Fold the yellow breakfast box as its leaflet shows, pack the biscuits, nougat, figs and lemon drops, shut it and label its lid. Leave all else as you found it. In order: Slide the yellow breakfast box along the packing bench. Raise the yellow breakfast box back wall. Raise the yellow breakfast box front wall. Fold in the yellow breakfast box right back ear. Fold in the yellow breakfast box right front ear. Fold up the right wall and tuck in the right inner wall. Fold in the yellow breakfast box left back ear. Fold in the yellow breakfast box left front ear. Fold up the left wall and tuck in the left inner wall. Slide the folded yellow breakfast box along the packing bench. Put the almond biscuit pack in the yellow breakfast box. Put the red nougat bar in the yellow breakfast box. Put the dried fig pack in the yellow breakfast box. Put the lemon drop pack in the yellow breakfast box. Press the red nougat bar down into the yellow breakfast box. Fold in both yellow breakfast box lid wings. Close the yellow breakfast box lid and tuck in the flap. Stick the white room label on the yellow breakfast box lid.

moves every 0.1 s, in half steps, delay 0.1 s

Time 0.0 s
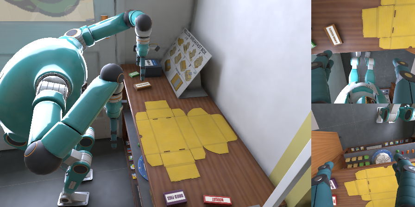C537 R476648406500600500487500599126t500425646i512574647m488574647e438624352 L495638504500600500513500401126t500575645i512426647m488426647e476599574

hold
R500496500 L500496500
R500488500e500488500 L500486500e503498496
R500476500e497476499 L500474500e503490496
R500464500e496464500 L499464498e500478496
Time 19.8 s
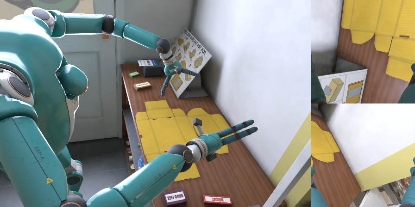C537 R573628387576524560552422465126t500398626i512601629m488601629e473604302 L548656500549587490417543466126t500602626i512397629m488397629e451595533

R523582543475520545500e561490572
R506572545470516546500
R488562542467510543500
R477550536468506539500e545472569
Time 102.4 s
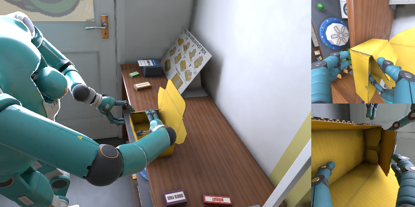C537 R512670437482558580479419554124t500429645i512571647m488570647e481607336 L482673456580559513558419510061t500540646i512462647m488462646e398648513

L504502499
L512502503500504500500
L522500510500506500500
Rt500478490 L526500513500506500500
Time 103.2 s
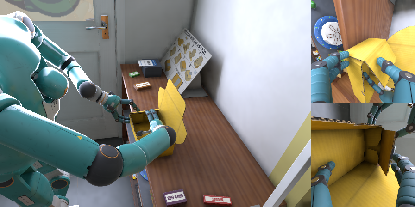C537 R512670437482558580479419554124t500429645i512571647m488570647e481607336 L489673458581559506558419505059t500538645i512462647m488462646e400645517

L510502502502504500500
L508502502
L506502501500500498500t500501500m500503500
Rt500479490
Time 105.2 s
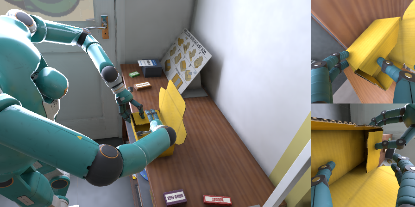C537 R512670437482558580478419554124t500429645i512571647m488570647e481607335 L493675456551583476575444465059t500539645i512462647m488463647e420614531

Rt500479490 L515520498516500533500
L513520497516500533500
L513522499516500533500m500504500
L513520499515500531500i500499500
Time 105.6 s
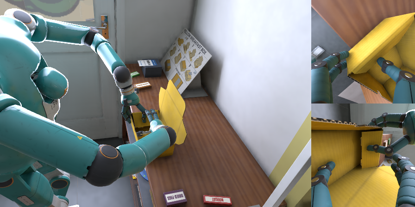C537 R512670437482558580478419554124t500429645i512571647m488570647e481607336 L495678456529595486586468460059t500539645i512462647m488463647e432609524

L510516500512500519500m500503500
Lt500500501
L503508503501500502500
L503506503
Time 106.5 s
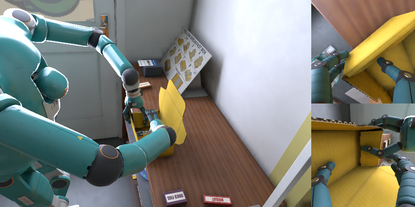C537 R512670437482558580478419554124t500429645i512571647m488570647e481607335 L495680456516599494589483458059t500539646i512463647m488463647e440607516

L489512503530502514500t500476493i500517496m500518496
L490512506530504514500t500480494i500516496m500518496
L491510504528504513500t500484496i500516497m500519496
L495508503518500509500i500514497m500517496
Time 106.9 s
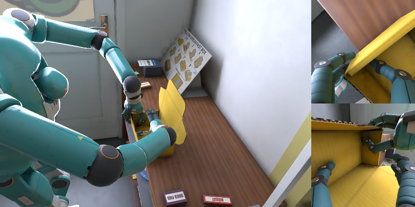C537 R512670437482558580478419554124t500429645i512571647m488570647e481607335 L492683457507599515589501454025t500519641i512478644m488477644e447606506

L497506503505500503500t500486497i500513497
L496506507490500498500t500485496i500514496m500515496
L498504508479498495500t500484495m500515496
L498502508473498493500t500483495i500513496m500515496
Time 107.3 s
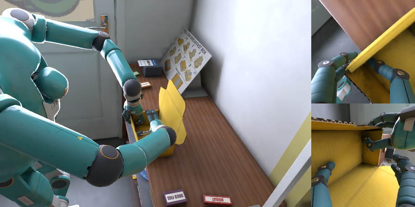C537 R512670437482557580478418554124t500429645i512571647m488570647e481607336 L491683457505598520588505453020t500519643i512482645m488482644e448605505

Rt500480492 L500500508471498493500t500483494i500513496
L500498506471498493500t500482493i500513496m500515495
L502496507471500491500i500513496m500516495
L503494505469500490500t500484493m500516494
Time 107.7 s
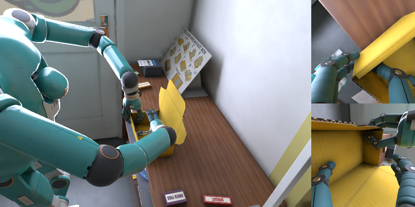C537 R512670437482558580479419554124t500430646i512571647m488570647e481607335 L491682457510599500588491454013t500515643i512486644m488485645e440607515

Rt500480490 L505492505471498491500t500484494i500513496m500517494
Rt500480489 L505492503479500493500
L506492500491500496500t500488494m500516493
Rt500479489 Lt500487494i500514494m500517492
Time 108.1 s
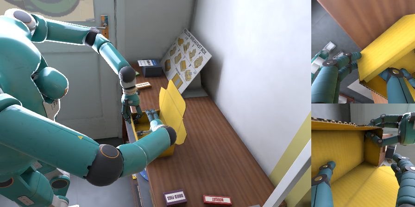C537 R512670437482558580478419554124t500429646i512571647m488570647e481607335 L490682458515597482588478457005t500510643i512488644m488487645e433609523

Li500514495
hold
Rt500480491
hold
L509496496506500501500
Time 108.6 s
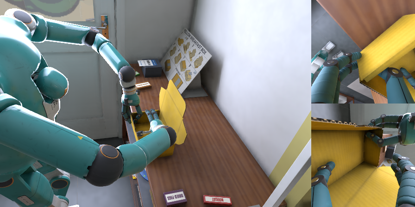C537 R512670437482558580478419554124t500429645i512571647m488570647e481607335 L490682458515597482588478457005t500510643i512489645m488488645e433608523

L510498494516500504500
L510500494521498505500
L508500494521498505500t500488494i500514494m500518492
Rt500481492 L508502492521500505500
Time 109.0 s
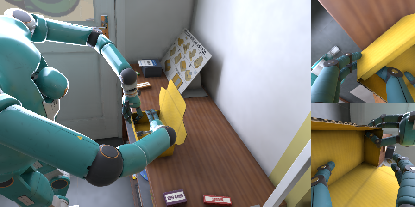C537 R512670437482557580478419554124t500429645i512571647m488570647e481607335 L490682458511599495588488455003t500509643i512489645m488488645e437607519

L508504492523500506500t500489495
L508504492523500506500
L508506492521500505500t500490495
L508506492514500503500
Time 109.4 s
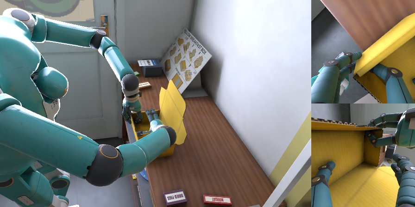C537 R512670437483558580478419554124t500429646i512571647m488570647e481607336 L490682458506599513588500453001t500508642i512490645m488489645e444606510

L508504494m500516493
L507504496500498500500t500492496i500514493
hold
hold
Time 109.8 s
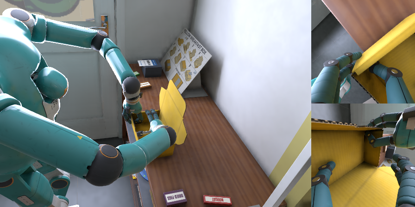C537 R512670437483558580478419554124t500429646i512571647m488570647e481607336 L490683458505598518589504454001t500508642i512490645m488489644e446606506

Rt500480491 L510510494499502498500
L514518495500502498500
L514520495506502501500t500488493i500512495m500513495
L511520497514500503500
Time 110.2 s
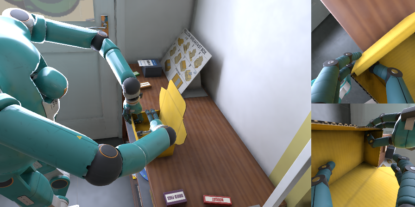C537 R512670437483558580478419554125t500429646i512571647m488570647e481607336 L491683458505598519588505453001t500507641i512489644m488489644e447606506

Rt500481491 L511520497519500505500t500489494
L511518497521500505500t500490495
hold
Rt500480490 L508516500502500499500
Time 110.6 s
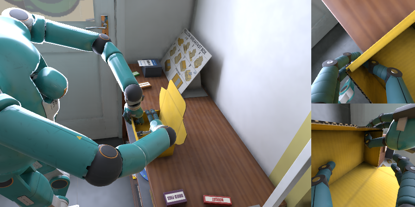C537 R512670437483558580478419554124t500429646i512571647m488570647e481607336 L491684457500594533588516454000t500505640i512487645m488488644e451606497

L508516500
hold
hold
L510510502481500493500t500496498i500507498m500507498
L512502503464500489500t500500499i500501500m500501500
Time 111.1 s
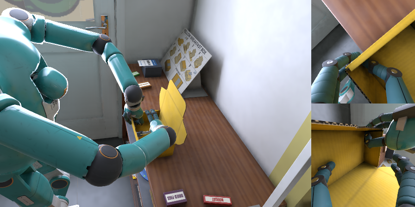C537 R512670437483558580478419554124t500429645i512571647m488570647e481607336 L491684457501594533588516454000t500505640i512487645m488488644e451606497

L512496501456500487500t500502500i500499500m500499500
Rt500480491 L514486501458500485500t500503501i500498500m500498500
L514458501470500488500t500504501i500498500m500499499
L512428501481500493500t500512502i500494499m500495499
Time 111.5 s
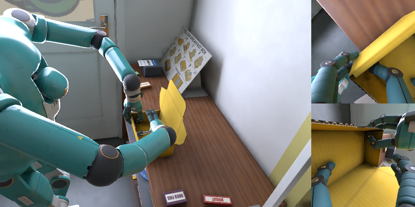C537 R512670437483558580478419554124t500429645i512571647m488570647e481607335 L492682457508600506588496453007t500506640i512483646m488482646e443606511

L511416505487496495500t500517504i500489500m500492500
L507426514490492498500t500517504i500489500m500492499
Rt500480492 L511456532493484502500t500512503i500493501m500495499
L512486542499478506500t500507502i500498501m500499500
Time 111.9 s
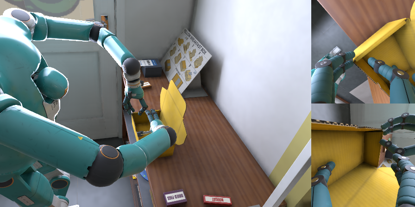C537 R512670437483557580478419554124t500429645i512571647m488570647e481607335 L493666459512599496589487456032t500522644i512473646m488471646e440599519

Rt500481492 L507500529501484504500i500501501m500502501
Li500502500
Lt500501500
hold
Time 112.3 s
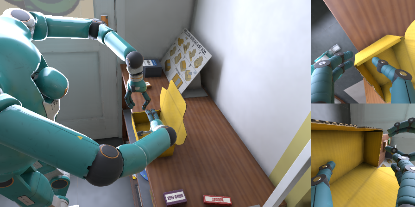C537 R512670437483558580478419554124t500429646i512571647m488570647e481607335 L495664465510599497594490466040t500528646i512471647m488471647e439598521

Rt500480490 L504504501t500504500i500497500m500498500
L509514504500502500500i500497500
L513526505500504500500
L509528504
L504522501
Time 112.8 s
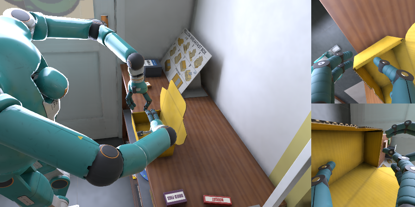C537 R512670437483558580478419554124t500429646i512571647m488570647e481607335 L496667465510599497593490465045t500532646i512469647m488470647e439599520

L501524502
L499528504
L499528504t500503501
hold
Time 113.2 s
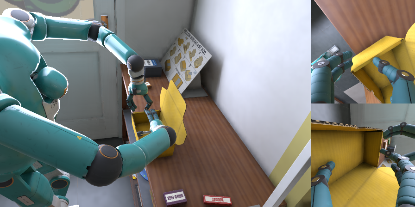C537 R512670437483557580478419554124t500429646i512571647m488570647e481607336 L497668465512599496593487464043t500530644i512469647m488470647e439600520

L497526505t500504503
Lt500505503
Lt500505503
Lt500506503
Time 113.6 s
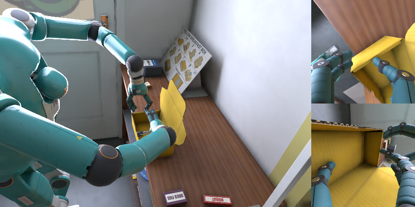C537 R512670437483558580478419554124t500429646i512571647m488570647e481607336 L497669465513599495592486464043t500530644i512469647m488470647e438600521

R491522496 L499520506502496509500t500500502i500504500m500504500
R493500494500504506500 L500492502502484509500t500499501i500503500m500503500
R496474493500506506500 L502464499500466508500t500491498i500509498m500509498
R504450493503508505500 L507462496498436508500t500481494i500514496m500515496
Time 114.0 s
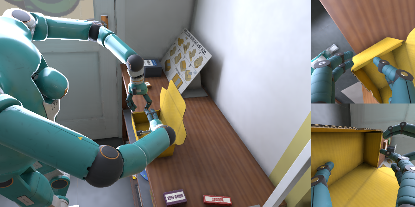C537 R511669436483558580479419555126t500423643i512571647m488570647e481607335 L497667465511599496595488473041t500530646i512472647m488472647e439600521

R506436500503508503500t500497498 L507482496499412506500t500481494i500514496m500515496
R505442503501506502500t500513506e506456491 L503506495497404505500t500505502i500497501m500496501
R505446503500506502500t500516508e506456493 L507510498497402505500i500492503
R501448496500506502500t500514506e500460484 L511508499495400505500
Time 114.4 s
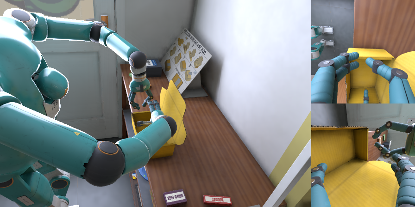C537 R513655436487557581483418555126t500418641i512571647m488570647e482598330 L498663464509600501593492537020t500518643i512481644m488481645e441600518

R496452483500504502500e496464474 L516504496494400500500
R491464463e491472463 L516504496494400500500
R490474450t500501501e485480453 L517504498494402500500i500499500
R491478444e480484450 L518502500492402498500
